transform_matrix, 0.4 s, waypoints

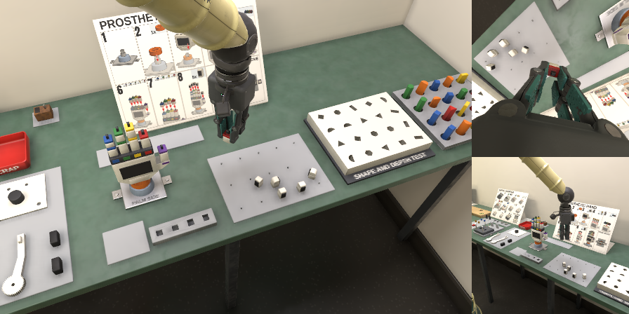R 737 -532 156, 0 -1 -100, 54 84 0, 18. Base. Camera 185 -496 751, 62 -5 -78, -6 -100 2
matrix: -0.841 0.541 0.005 0.737 0.541 0.841 -0.006 -0.532 -0.008 -0.003 -1.000 0.156; gripper: 0.018
base: 0.000 0.000 0.000

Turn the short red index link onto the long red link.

matrix: -0.451 0.892 -0.004 0.721 0.892 0.451 0.001 -0.425 0.003 -0.003 -1.000 0.207; gripper: 0.010
base: 0.000 0.000 0.001
